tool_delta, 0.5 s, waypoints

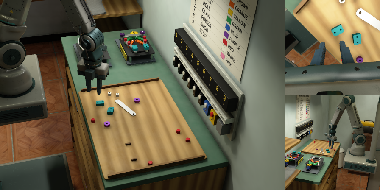R -155 949 1280, 0 100 1, 96 0 -29, 31. Base. Camera 1038, 2 60 80, 100 -3 0

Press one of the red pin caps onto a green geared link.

R410529536499499506500 B500500500
